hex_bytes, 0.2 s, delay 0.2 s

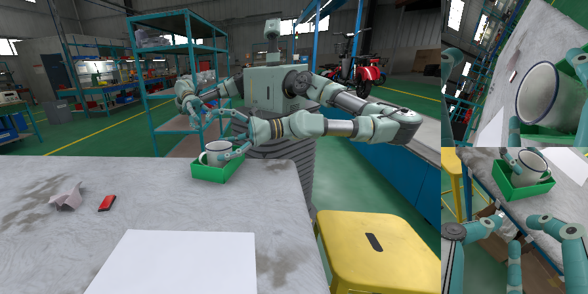R -99 216 825, 33 48 -81, -94 11 -32, 35, tips 0 -26 146, 22 13 146, -22 13 146. L -18 208 600, -100 7 1, 5 49 87, 135, tips 0 76 147, 65 -38 146, -66 -38 147. Camera 1169, -3 37 93, 100 8 0

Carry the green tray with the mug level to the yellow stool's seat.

800800800800800800C0580080080080080080080080080084C7D28068076C7743000800800800800800800800800800
